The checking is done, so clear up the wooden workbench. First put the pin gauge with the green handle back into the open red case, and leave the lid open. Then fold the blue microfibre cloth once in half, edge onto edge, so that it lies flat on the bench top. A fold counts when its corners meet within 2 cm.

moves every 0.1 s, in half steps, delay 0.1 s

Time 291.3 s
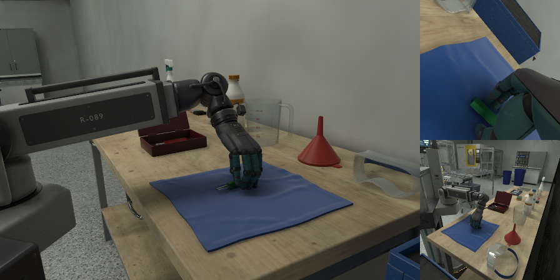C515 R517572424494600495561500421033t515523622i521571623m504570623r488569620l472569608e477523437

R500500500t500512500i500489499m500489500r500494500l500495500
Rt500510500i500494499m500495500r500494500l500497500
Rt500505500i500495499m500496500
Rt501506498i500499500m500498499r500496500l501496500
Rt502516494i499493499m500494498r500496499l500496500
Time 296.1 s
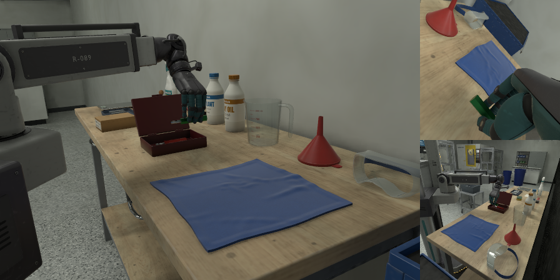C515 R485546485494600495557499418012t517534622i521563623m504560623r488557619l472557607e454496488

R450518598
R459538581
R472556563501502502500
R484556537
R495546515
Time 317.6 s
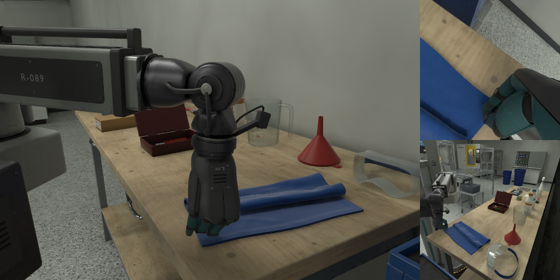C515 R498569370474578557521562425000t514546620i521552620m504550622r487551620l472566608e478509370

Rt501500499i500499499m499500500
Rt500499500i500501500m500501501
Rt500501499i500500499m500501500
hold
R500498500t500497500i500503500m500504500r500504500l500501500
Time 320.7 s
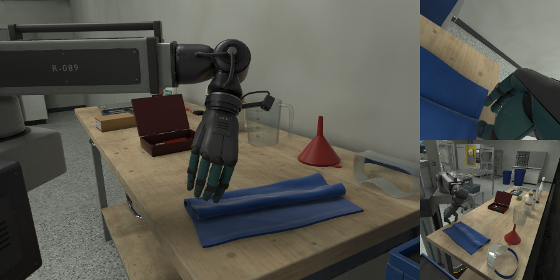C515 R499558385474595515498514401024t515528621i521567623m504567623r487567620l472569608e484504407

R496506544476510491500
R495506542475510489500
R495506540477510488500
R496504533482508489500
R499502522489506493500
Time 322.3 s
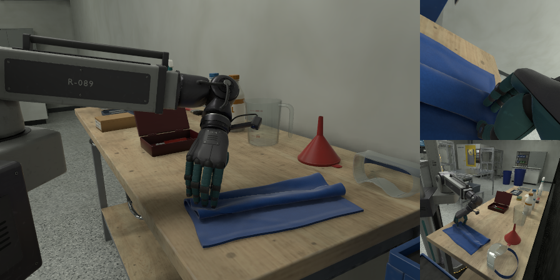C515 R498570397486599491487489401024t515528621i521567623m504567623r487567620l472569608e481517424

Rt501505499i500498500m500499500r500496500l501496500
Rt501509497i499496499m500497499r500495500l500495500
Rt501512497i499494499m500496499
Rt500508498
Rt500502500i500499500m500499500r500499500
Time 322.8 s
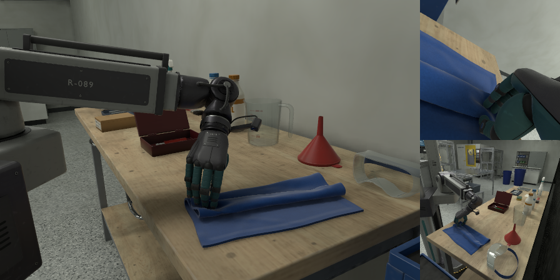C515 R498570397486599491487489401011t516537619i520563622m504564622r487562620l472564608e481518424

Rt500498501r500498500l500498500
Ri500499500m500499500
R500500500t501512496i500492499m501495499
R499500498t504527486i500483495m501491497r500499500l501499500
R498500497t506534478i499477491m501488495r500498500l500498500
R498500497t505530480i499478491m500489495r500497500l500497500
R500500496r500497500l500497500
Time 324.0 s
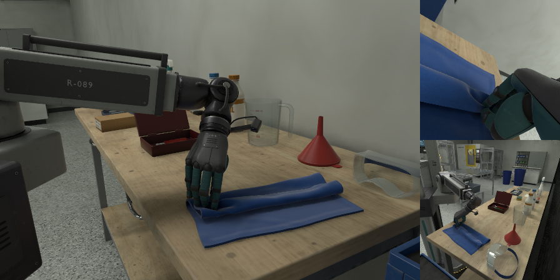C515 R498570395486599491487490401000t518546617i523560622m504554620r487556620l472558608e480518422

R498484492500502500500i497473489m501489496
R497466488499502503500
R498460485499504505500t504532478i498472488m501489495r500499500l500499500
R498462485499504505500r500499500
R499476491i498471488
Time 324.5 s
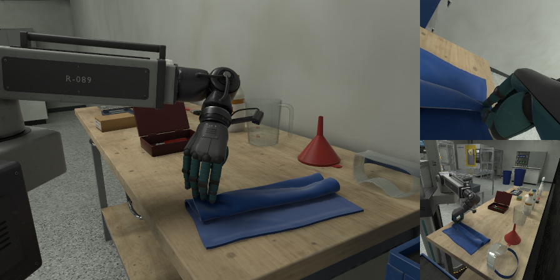C515 R497562391483598491485489402000t517548618i521562623m502553622r487552620l472554607e481512419

R499490498
hold
hold
hold
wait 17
R501492495506496503500
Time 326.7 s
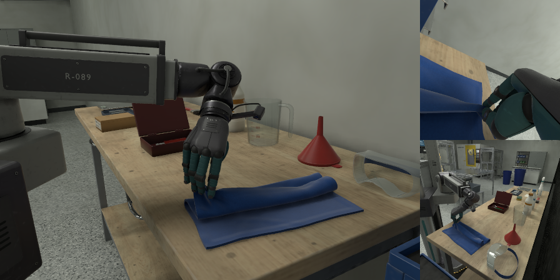C515 R497561390483598491485489402000t517548618i521562623m501553621r487551620l472553607e481511419

R505484488513494506500
R508476482518490508500
R509472479521488509500
R509472476524488509500
R509476476526488508500
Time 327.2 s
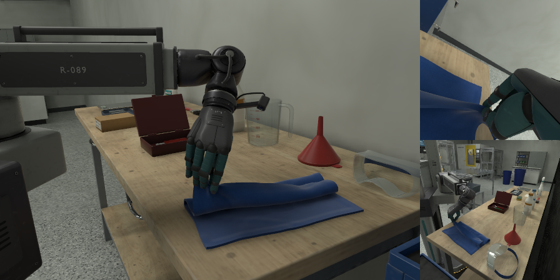C515 R499555386476597506494505400000t517548618i521562623m501552621r487551620l472553607e483503409

R508484477525488504500
R507494480523488500500
R507504480521488497500t505531477l500499500
R507510480520488495500
R506512483520488495500
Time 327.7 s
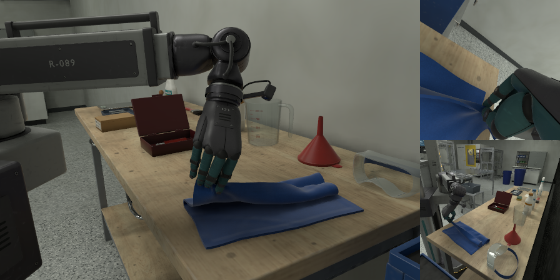C515 R501554380474594524506526404000t517548618i521562623m502552621r487551620l472553607e483499396

R506514483520490495500
R506514483519490493500
R505512481519488493500r500499500
R505512481519488493500
R506516483519490493500
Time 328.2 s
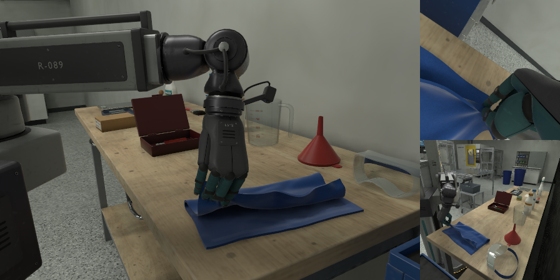C515 R503558375476589539517543411000t518548618i521562623m502552621r487550620l472552607e482500385

R507522484517492493500
R505526485517492493500m503491495
R502532487514494492500
R503534489514496492500
R503534489512498493500
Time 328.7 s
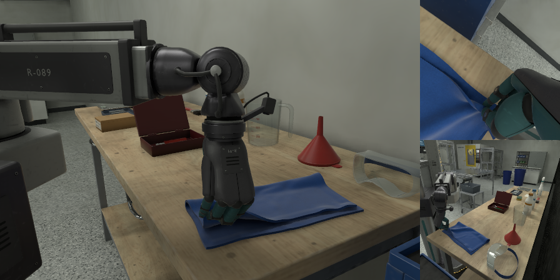C515 R504564372478584549525553419000t518548618i521562623m503552621r487550620l472552607e480504377

R502528492510498494500m502490495
R501516497
R500504500501500497500
hold
hold
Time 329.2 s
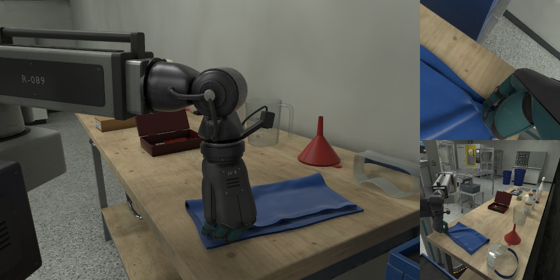C515 R504569370481582554528557423000t518548618i521562623m503551621r487550620l472552607e479509372

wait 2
R501498502t503528481i498473490m502493496r500502500l500502500
R500496500t500511493i499485495m501502498r500507500l500506501
R502494499t497489502i499500499m500512501r500514500l500515501
R501494497t496481504i498505500m500514501r500514500l500512501
R501492497t496478504i499505500m500515502
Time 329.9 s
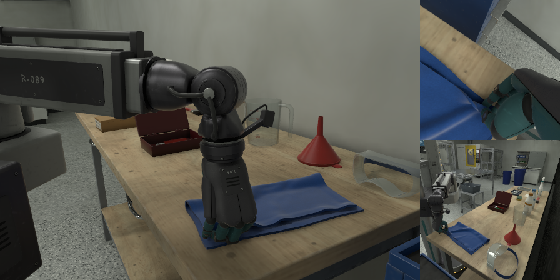C515 R505568370481582554528557423001t518544618i521562622m504558621r487560620l472562608e479509372

R502490496m500508501r500505500l501505500
R505476488t499495501m500502501
R509464479m500499500
R509460476t500502500
R507464480
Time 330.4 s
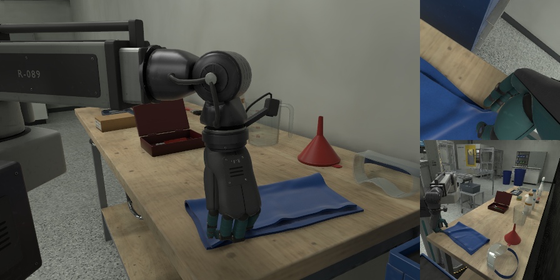C515 R506562365481582554528557423026t515527622i521567623m504568623r487567620l473569608e481503368

R505478488
hold
hold
hold
R521498516495500499500r500501500
R545496530488500495500
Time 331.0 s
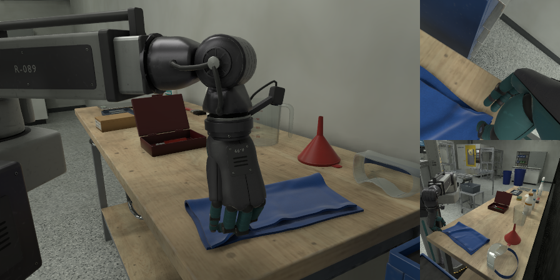C515 R507559364481582554528557423025t515528622i521567623m504567623r487567620l473569608e483501368

R571494542480500493500
R585492550477500492500
R595490556473500490500
R596492558473500490500
R597492560475502489500
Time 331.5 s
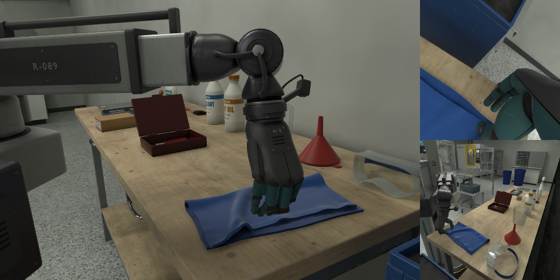C515 R526558374485591539531541414025t515528622i521568623m504567623r487568620l473569608e496500382

R597492560475502489500
R596492558474500487500
R596494558474500487500
R589504555475500489500
R579516549479500491500
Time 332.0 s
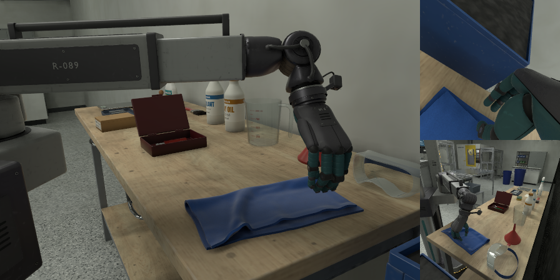C515 R552556388494599516533517407025t515528622i521568623m504567623r487568620l473569608e517501404

R551530533485500495500
R522536515
R502524503
hold
hold
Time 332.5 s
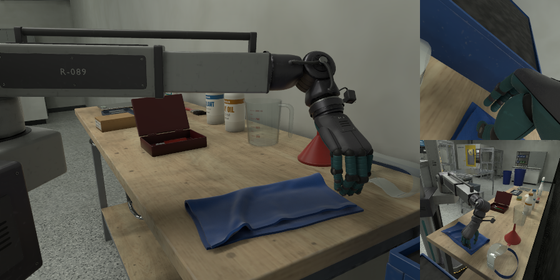C515 R564563394498600505533505406025t515528622i521568623m504567623r487568620l473569608e527509415

R499500503
R499502503
R497516495
R496530489
R497534490
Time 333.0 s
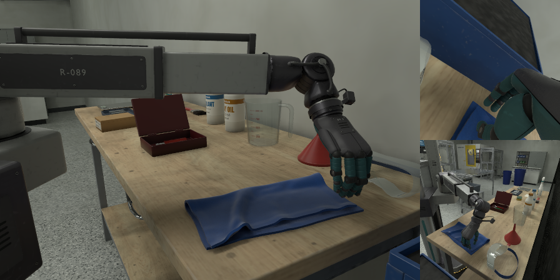C515 R563565394498600505533506406025t515528622i521568623m504567623r487568620l473569608e526510414

R498528497
R500516500
hold
hold
hold
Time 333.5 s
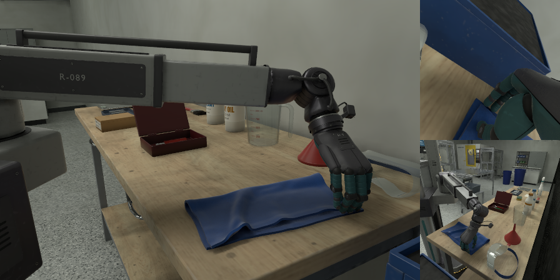C515 R563571392498600505533506406025t515528622i521568623m504567623r487568620l473569608e526516413

hold
hold
R497498502
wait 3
R500500504t500503500i500499500m500497500r500495500l500503500
R499500505t500505500i500497500m500495500r500494500l500501500
R498498508m500495500r500494500
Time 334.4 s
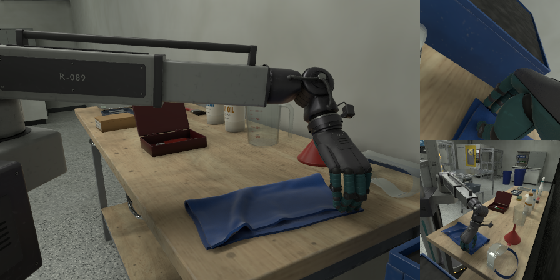C515 R563571392498600505533506406021t515530622i521567623m504565623r487564620l473571608e526516413

R496498509t500505500i500497500m500495500r500494500
Rt500504500i500497500m500495500r500494500
R497500506t500504500i500497500m500495500r500494500
R498498508t500504500i500496500m500495500r500494500l500505500
R498498508t500504500i500496499m500495500r500494500
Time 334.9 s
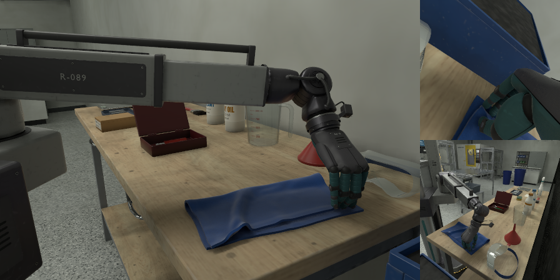C515 R562571394498600505533506406010t515535622i521562623m504558623r487556620l473570608e525515414

R498500508t500504500i500496499m500495500r500494500
R497498506t500505500m500494500r500494499
R499488505i500501500m500494499
R498478504t500505499m500493499
R499476503t500506499m500494499
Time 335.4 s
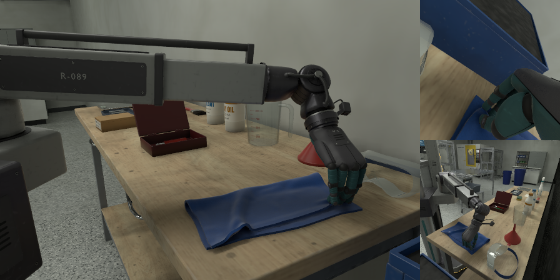C515 R562569395498600505533506406002t515539623i521559622m504553624r487548619l472575608e525515415

R499480503
R499486503t500507499
Rt501512495m501493497r500503500
Rt504528485i499490497m502488494r500502500l501499500
Rt507541471i499480493m502483490l501498500
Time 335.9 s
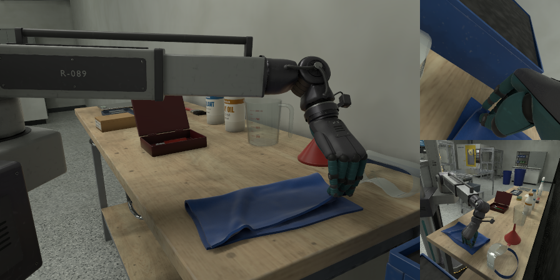C515 R562565395498600505533506406000t516542623i521561622m504552625r487549619l472575608e525511415

Rt506542469i499478492m501481490l501497500
Rt505541469m499481489l500497500
Rt505537471m501491494l500496500
Rt505534473i498474490m500497498
Ri498473490m500498499l501496500
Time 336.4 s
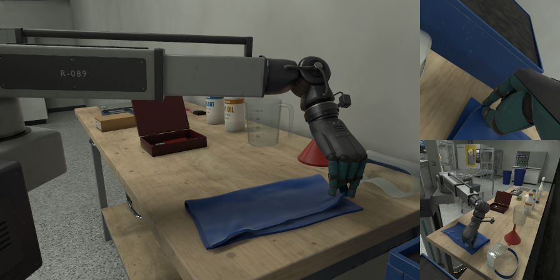C515 R562565395498600505533506406000t517551619i523564623m505537617r487550619l472570608e525511415

Rr500499500
Rt506530476l500497500
Rl500497500
hold
hold
R507498496505500501500l500498500
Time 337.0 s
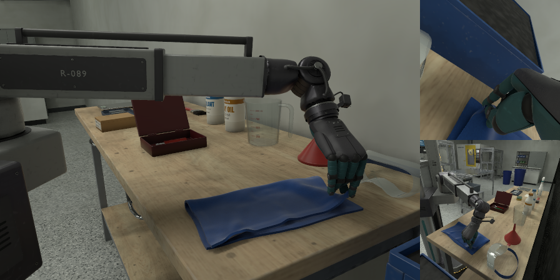C515 R562565395498600505533506406000t514554617i522564623m505537617r487549619l472565608e525511415

R517498490511500503500
R521504488515500505500l500498500
R516512491515498505500
R509520495514498504500l501498500
R503524498511500503500
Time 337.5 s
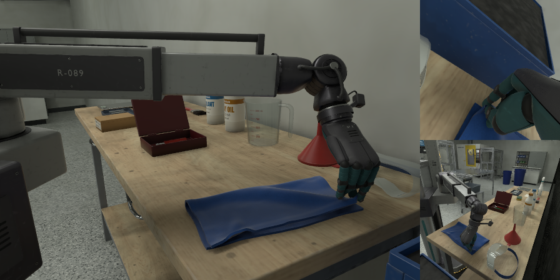C515 R566568393494598517534518408000t514554617i522564623m505537617r487549619l472563608e530511408

R500516500
Rl500498500
R499498503500500500500
R499498503l500498500
Rt508529477r500501501l500498500
R498496501t505518487i498480494m500505501r500505501l500501500
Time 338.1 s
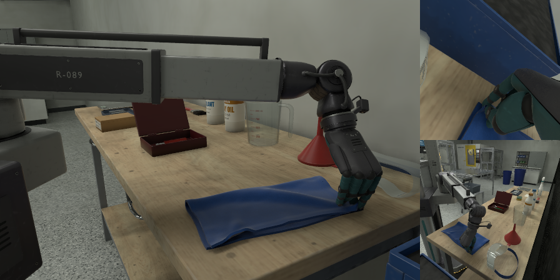C515 R566570392493598520533521408000t514554617i522564623m505537617r487549619l472560608e531512407

R500494500t502493500i499494498m499515504r500513501l500506500
R501494502t501475505i499503500m499527506r500515501l500508500
R501492502t501471505i498504500m499531508r500514499l501506500
R498492501t499469506i498504500m499524506r500507499l501503500
R499488498t499487501i499502500m500510500r500505499l500504500
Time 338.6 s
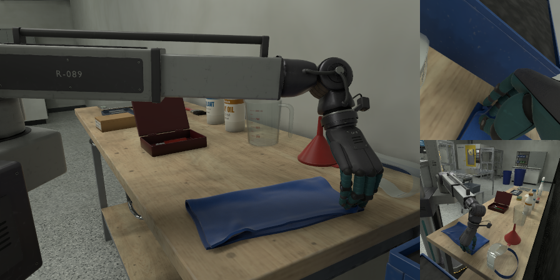C515 R566569392493598520533521408019t516532622i521568623m504563623r487565620l473567608e531511406

R501472497t499498500m500505499
R501456495t500504500m500505500l499503500
R502452492i500498500l499502500
R503458494t500502500i500497500
R501474497l500501500
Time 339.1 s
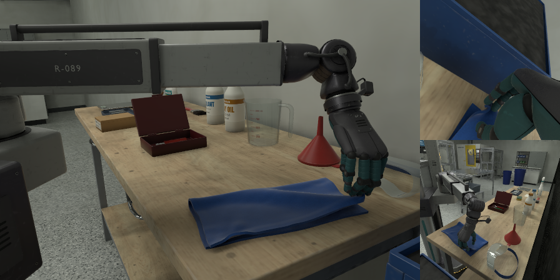C515 R567559390493598520533521408028t515527622i521570623m504569622r487569619l472571608e532503405

Ri499496499
Rm500502501
Ri500497499
hold
Ri500498500
Rm501500500
R499502503
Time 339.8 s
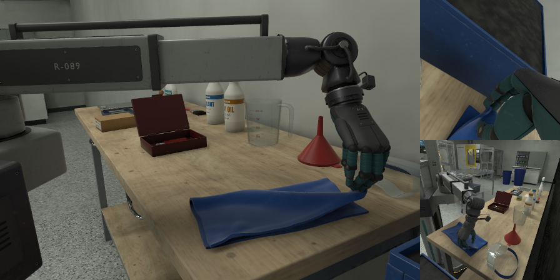C515 R567558390493598520533521408026t515527622i521566623m504570623r487569619l472571608e532502404

R502514508i499500500m500499500
R505530513i500501500
R505538516m500499500
R503538517m500499500
R499530519i500501500m500498500
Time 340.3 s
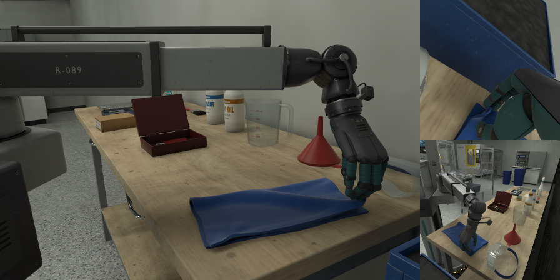C515 R567564392493598520533521408026t515527622i521566623m504570623r487569619l472571608e533507406

R498518520i500502500
R497508515
R498502508
Ri500502501
Rm501498499
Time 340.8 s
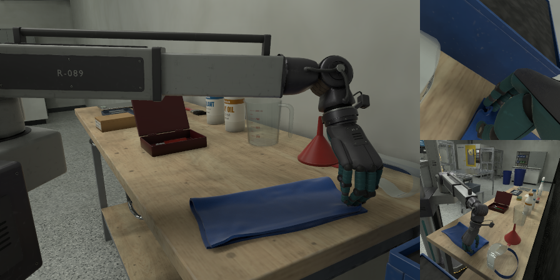C515 R567568395493598520533521408026t515527622i521568623m504569623r487569619l472571608e533511409

Ri500507500m500495499l500499500
Ri500512500
Ri500512500
Ri500511500m500499500
hold
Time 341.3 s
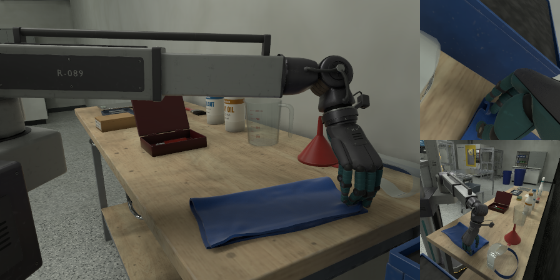C515 R567568395493598520533521408030t515527622i521580623m504564622r487569619l472570608e533511409

hold
hold
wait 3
R498484501
R498466501
R499454503
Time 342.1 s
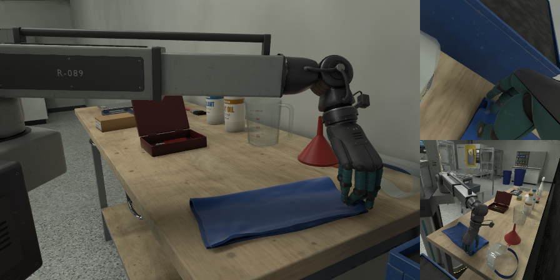C515 R567566395493598520533521408032t515527622i521585623m504564623r487569619l472570608e532508409

R499452503
R499458503
R499468503
R499482503
hold
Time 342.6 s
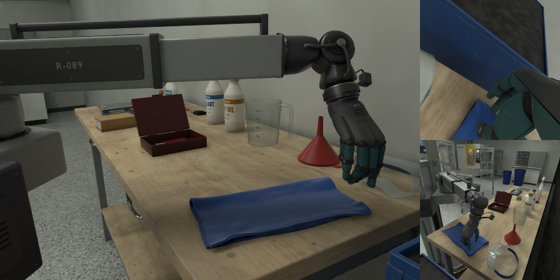C515 R567556395493598520533521408032t515527622i521585623m504564623r487569619l472570608e532501409

hold
hold
R499480503t500492500i500491500m500512500r500507500l500507499
R496458505t500489500i500494500m500515500r500511500l500511499
R485438513t500489500i500497500m500514500r500510500l500510498
